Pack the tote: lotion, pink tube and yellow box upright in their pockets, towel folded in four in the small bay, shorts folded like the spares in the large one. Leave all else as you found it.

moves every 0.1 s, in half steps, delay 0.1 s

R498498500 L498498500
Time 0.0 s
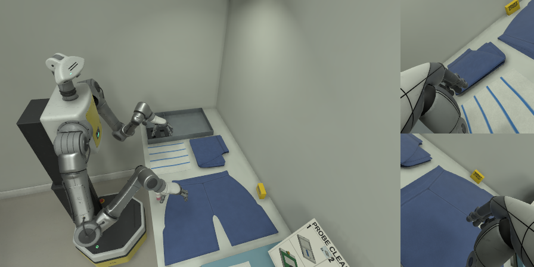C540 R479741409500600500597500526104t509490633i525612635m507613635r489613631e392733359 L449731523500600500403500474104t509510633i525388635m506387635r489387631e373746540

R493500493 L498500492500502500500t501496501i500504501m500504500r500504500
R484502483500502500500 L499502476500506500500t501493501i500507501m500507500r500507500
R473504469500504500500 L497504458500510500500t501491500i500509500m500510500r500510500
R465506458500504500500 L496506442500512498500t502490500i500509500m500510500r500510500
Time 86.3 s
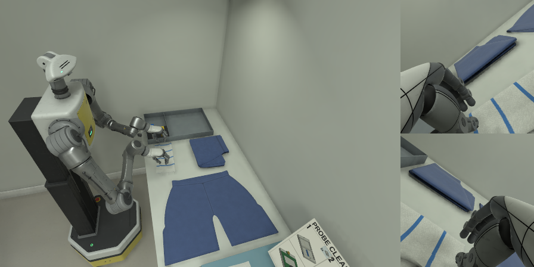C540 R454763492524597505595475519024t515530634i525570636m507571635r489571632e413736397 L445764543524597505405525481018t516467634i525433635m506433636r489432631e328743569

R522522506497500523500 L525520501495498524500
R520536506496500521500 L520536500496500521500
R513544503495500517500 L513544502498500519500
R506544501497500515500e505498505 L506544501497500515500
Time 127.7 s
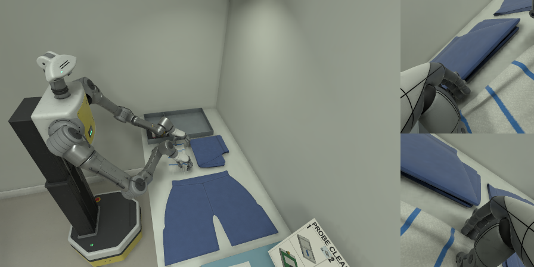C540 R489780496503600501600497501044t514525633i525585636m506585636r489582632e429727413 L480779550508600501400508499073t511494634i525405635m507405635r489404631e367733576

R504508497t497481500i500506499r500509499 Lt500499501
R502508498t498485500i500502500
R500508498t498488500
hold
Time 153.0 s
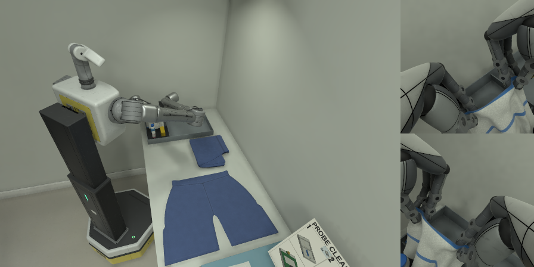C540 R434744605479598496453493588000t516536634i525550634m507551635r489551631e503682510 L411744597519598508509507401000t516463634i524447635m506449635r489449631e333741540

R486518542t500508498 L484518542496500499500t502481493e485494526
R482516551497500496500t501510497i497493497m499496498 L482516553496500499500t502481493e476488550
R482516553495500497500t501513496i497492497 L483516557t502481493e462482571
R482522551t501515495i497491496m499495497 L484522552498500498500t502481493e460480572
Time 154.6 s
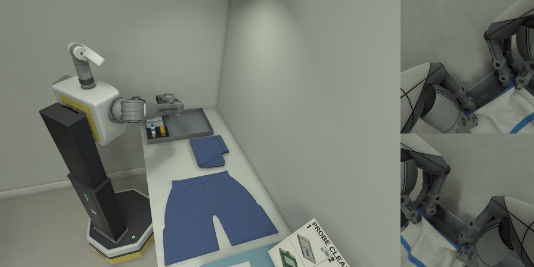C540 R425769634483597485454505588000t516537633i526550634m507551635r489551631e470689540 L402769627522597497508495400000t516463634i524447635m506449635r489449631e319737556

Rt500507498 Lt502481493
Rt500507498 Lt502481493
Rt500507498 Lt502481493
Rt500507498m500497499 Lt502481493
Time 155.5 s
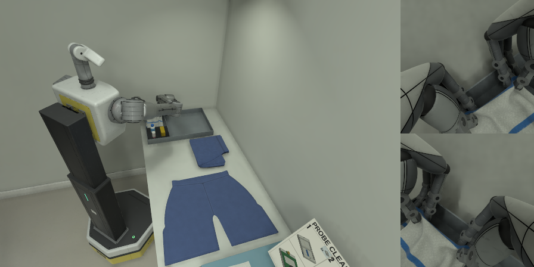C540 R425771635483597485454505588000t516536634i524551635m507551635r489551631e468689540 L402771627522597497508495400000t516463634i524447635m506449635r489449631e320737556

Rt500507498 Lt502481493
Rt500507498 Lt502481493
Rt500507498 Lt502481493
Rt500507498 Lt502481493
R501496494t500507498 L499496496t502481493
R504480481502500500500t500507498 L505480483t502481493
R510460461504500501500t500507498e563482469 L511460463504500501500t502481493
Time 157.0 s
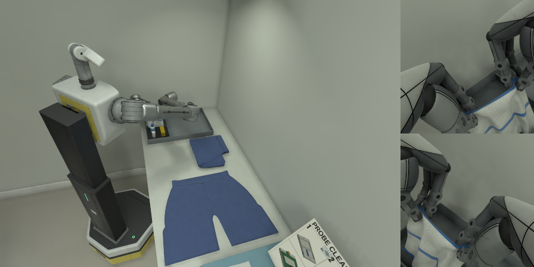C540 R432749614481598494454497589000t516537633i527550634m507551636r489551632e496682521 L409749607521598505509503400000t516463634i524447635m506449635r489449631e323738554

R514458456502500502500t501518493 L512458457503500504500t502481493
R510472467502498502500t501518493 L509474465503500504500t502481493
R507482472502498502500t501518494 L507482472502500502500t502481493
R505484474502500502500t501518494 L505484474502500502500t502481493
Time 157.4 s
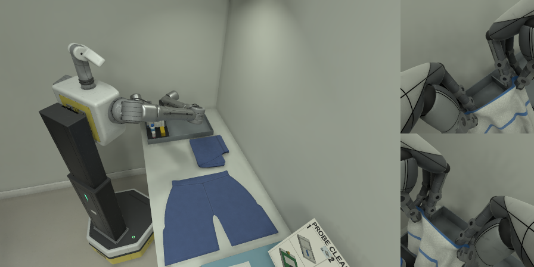C540 R435741605480598496454494588000t516538633i527550634m506551635r489551632e503679512 L411741598519598508509506401000t516463634i524447635m506449635r489449631e329738553

R502498481t501518494 L502500481502500502500t502481493
R500516490t501518494 L500518490t502481493
R497530495t501516494i495491496m500494497 L497530496t502481493
R498530498t500510497i496494497m500496498 L498532498t502481493
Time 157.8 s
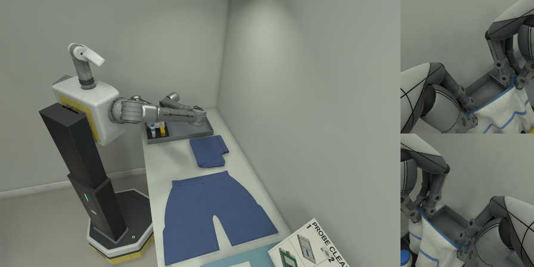C540 R435744602480598497454493588000t516538633i527550634m506551635r489551632e505681508 L412744595518598509509507401000t516463634i524447635m506449635r489449631e330739551

R496524509t500506498i496496498m501497499 L496526509t502481493
R492516522t500506498i497495498 L490516522t502481493e482496514
R488512529t500506498 L486512531t502481493
R488512533t500507498 L486512533t502481493
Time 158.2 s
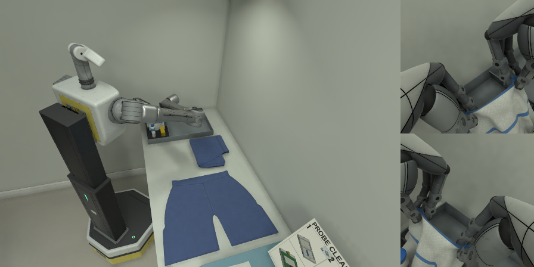C540 R435748605479598497454493588000t516537633i525552635m507551635r489551632e503683510 L411748598518598509509507401000t516463634i524447635m506449635r489449631e327739551

R488520533504500499500t500507498 L486518533502500500500t502481493
R489530535506500501500t500508498m499497498 L488528533504500501500t502481493
R488538533506500501500t501510497i498493497m499496498 L488538533506500501500t502481493
R487540535508500500500t501513496i498492496 L489540535506500501500t502481493e483502497
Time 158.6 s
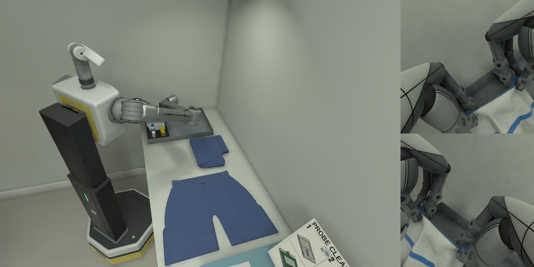C540 R432753613479598499454491588000t516537634i525551635m507551635r489551632e497686515 L409753606518598511509509401000t516463634i524447635m506449635r489449631e324738553

R487540535508500500500t501515495i497491496m499495497 L487540535506500501500t502481493
R486540533507500503500t501516495i496490496 L487538535508500500500t502481493
R486540531511500502500t501518494i496489495m500494497 L487538535509502504500t502481493
R484540534514498499500t501518494i497488495m500494497 L487540535512504508500t502481493
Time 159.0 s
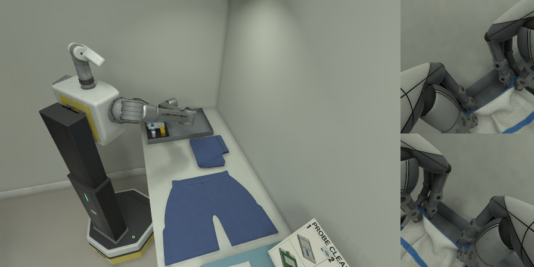C540 R430762621477597503453486587000t516537633i524552635m506550635r489551632e490691521 L407762614516597515509514401000t516463634i524447635m506449635r489449631e320738553

R484542532516496497500t501518493 L489540535514504507500t502481493
R484540532518496496500t501518493 L491540535514504507500t502481493
R490526520t501518493 L492528522509504506500t502481493
R495508507506500499500t502518494 L497510507t502481493
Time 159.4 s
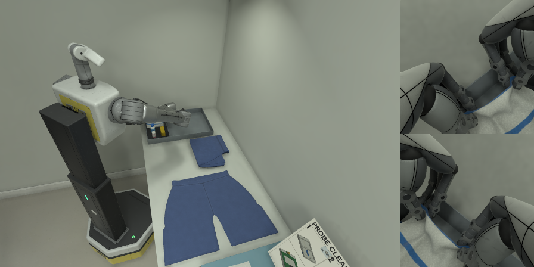C540 R427772629479597513451478584000t516537633i523551635m506550635r489551632e482696525 L404771622510597523505523403000t516463634i524447635m506449635r489449631e317737556

Rt501517494i498489495 Lt502481493
Rt501510497i499492497m500497498 Lt502481493
Rt500507498i499494498m500498499 L500498498t502481493
Rt500507499 Lt502481493
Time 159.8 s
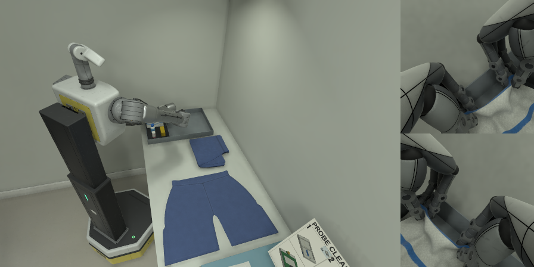C540 R427772629479597514451477584000t516537633i525551635m506551635r489551632e481698525 L404772623510597524504524403000t516463634i524447635m506449635r489449631e317737556

Rt500507498 Lt502481493
Rt500507498i499495498 Lt502481493
R498500498t500507497 L498498500t502481493
R495506505t500508498 L497504507t502481493e500494512
R494510511t500508498 L497512513t502481493
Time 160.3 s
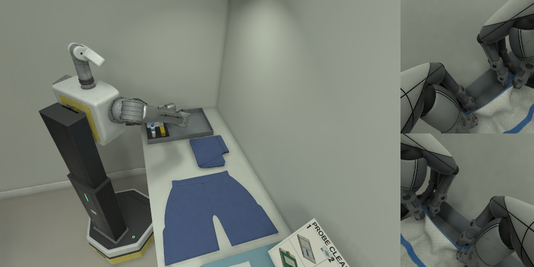C540 R426772630479597515451477584000t516536634i525550634m506550635r489551632e480698526 L404772623510597524504524403000t516463634i524447635m506449635r489449631e317737557

R491512514t500508498 L495514515t502481493
R493512516t500508498 L493514516t502481493
R495508513500500500500t500508498 L495512513500500498500t502481493
R496506509498500500500t500508498e481482528 L496510511498500498500t502481493
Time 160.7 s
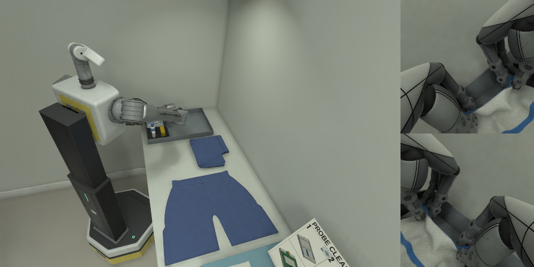C540 R425775633479597514451477584000t516536634i525550634m506550635r489551632e476697529 L404775626510597524504524403000t516463634i524447635m506449635r489449631e316736558

R495504507498500498500t500508498e481484526 L496506509t502481493
R495506505t500508498e482490520 L496504509498500500500t502481493
R496502503t500508498 L497502505t502481493
Rt500508498 L498500500t502481493
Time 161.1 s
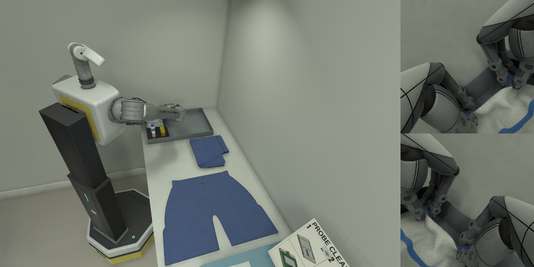C540 R425777635479597513451478584000t516536634i525550634m506550635r489551632e473694533 L403777629511597522504522403000t516463634i524447635m506449635r489449631e316736559

Rt500508498 Lt502481493r500499501
Rt500508498 Lt502481493
Rt500508498 L500500500500500498500t502481493
Rt500508498 Lt502481493
R497498495t500508498 Lt502481493
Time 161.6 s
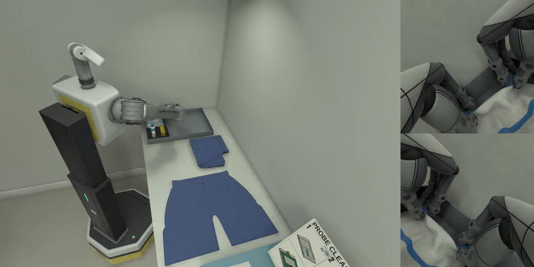C540 R425777636479597513451478584000t516536634i525550634m506550635r489551632e473694534 L403777629511597522504522403000t516463634i524447635m506450635r489450631e316736559

R495500495t500508498 Lt502481493
Rt500508498 Lt502481493
Rt500508498 Lt502481493
Rt501510497i498495498m500497498 Lt502481493
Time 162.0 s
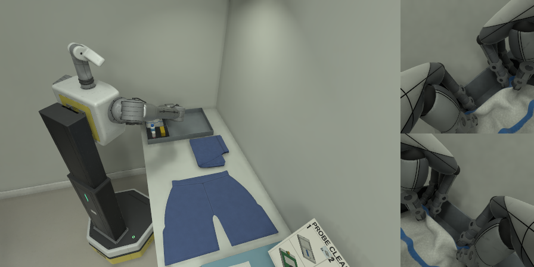C540 R424778636479597513451478584000t516536634i524550634m507550635r489551632e473694534 L403777629511597522504522403000t516463634i524447635m506450635r489450631e316736559

Rt501513496i498493497m500496498 Lt502481493
Rt501514496i498492497 Lt502481493
Rt501512496i498494497m499498498r500502500 Lt501483494i498511495m500503497r500497501
Rt500507498i500506501m499505499r500508500 L500500498t501491497i500500499m501495500r500492501
R499498494t500501500i501512502m500511500r500510501 L499500496t500499500i500492500m501487500r500489501
Rt500499501i501515502m500512501r500513500 Lt500502501i500487501m500488500r500487500
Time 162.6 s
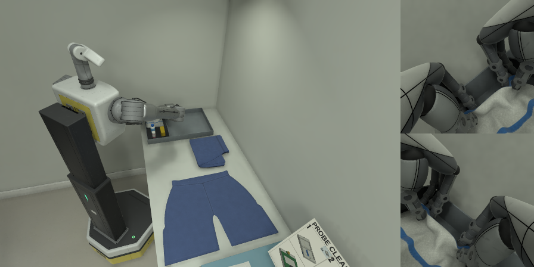C540 R424778635479597513451478584000t516537633i524552635m506553634r489554631e473694534 L403777629511597522504522403000t517462633i525445635m506446635r489446631e316736559

R499496496i500514500m500510500r500512501 L499498496t499504502i500488500m500489500r500490500
R499496496t499497501i500507499m500508500r500507499 Li500494500m500491501r500493499
R499496494t499497501i500501500r499507500 Lt500501500m500494501r500495500
Ri500499500m500504501r499506500 L500498498i500501500r500499500
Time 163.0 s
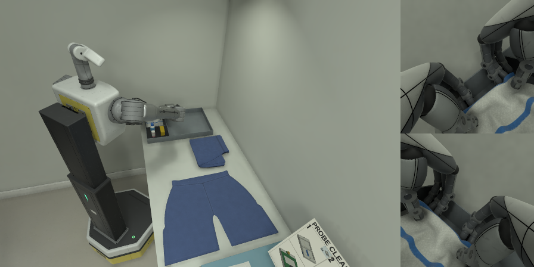C540 R425778635479597513451478584013t516537634i525567635m506565634r489565630e473694533 L403777628511597522504522402015t516465635i525433635m507433635r489434631e316736559

R497486496498500500500t499497500 L500486498
R497468496496500499500m500500501r500504501 L500470500498500500500
R499458496t500499500m500498500r500503502 L498460498496500499500m500502500r500501500
R499456494496500499500t500501500 L497456496496500499500m500503500
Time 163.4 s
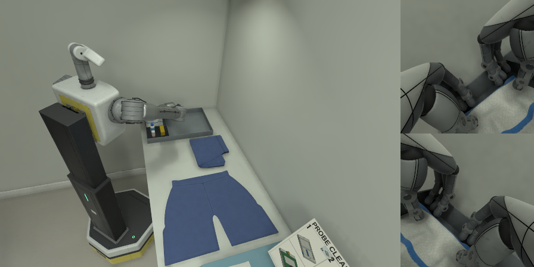C540 R425774635479597512451479585017t516534634i525566636m506568636r488570631e475693533 L403773629511597521504521402016t516465634i525434635m506431635r489433631e316736559

R503448487494500499500r500497500 L498448488496500499500m500503500e501494514
R510434480493500497500r500496499 L501436477494500499500e505494513
R515426474493500497500t500501500 L502430471491500498500e510496510
R514424471491500498500 L504428469491500498500e516496509
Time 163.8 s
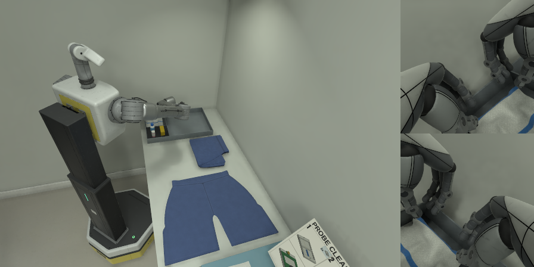C540 R426762632481598508451484585015t516535634i525566636m506566635r488567631e481688531 L402762625513598517504516401014t516465634i525434635m506434635r489434631e316735561

R514428471489498498500 L502428469491500498500
R513430473489498498500 L500430469489500498500
R510448480 L499448478
R504474489 L500474490
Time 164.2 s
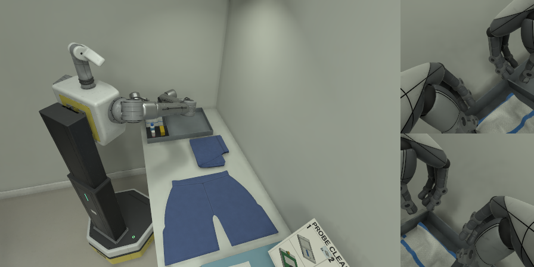C540 R430747627483598502450490586015t516536634i525566636m506566635r488567631e490678529 L403747619515598510505510401014t516465634i525434635m506434635r489434631e319735562

R499494496498500500500 L499492496
hold
hold
hold
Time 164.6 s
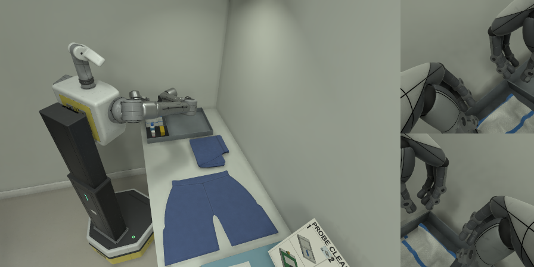C540 R430746626483598501450491586015t516536634i525566636m506566635r488567631e492676528 L403746618515598510505509401014t516465634i525434635m506434635r489434631e320734562

R505496485500502498500t500498500i500502500m500501500r500502500 L507508503499498504500
R510496471500506498500t499495500i500505500m500505500r500505500 L511516506500494508500
R521494463500510498500t499491500i500508500m500508500r500508500 L516520507500492508500
R528494456500512498500t499491500i500509500m500509500r500508500 L518522507500492508500
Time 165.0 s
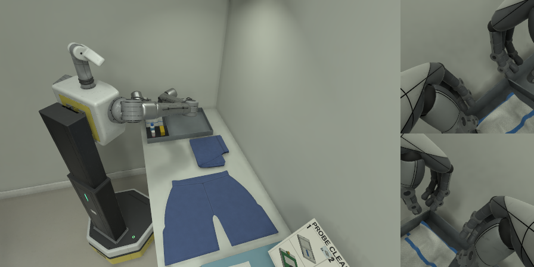C540 R432745623484599501453491588021t516532634i525569636m506569635r488570631e494677526 L404748619511599510507509401014t516465634i525434635m506434635r489434631e322734562

R532492447499512496500 L518534509502492508500e528494508
R534494438499514494500 L521546512502490508500e530494506
R538494429499516494500 L522552516502488508500e535494503
R541494420499518494500 L524550516501488506500e539494502
